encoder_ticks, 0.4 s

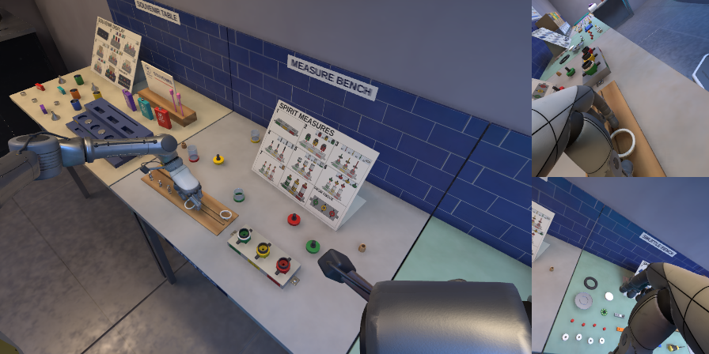R joints 77 63 -36 105 -109 99 -129, 600 -205 500, 0 0 -100, 100 0 0, 104, tips 9 -10 133, 25 112 135, 7 113 135, -11 113 131. L joints 17 67 -29 76 109 -63 -81, 512 539 15, 0 0 -100, -35 94 0, 33, tips 14 -17 124, 16 -85 125, 7 -47 80, -11 -44 71. Torso joints 869. Base. Camera 385 -214 892, 35 60 -72, 87 -50 1
2920,2769,1639,3242,803,3176,575,104,9,-10,133,25,112,135,7,113,135,-11,113,131,2237,2806,1719,2917,3287,1330,1126,33,14,-17,124,16,-85,125,7,-47,80,-11,-44,71,869,0,0,2048

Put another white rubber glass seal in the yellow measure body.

2920,2769,1639,3243,803,3176,575,104,9,-10,133,25,112,135,7,113,135,-11,113,131,2237,2806,1719,2917,3287,1330,1125,24,15,-21,122,17,-76,123,7,-47,79,-11,-44,70,869,0,0,2048
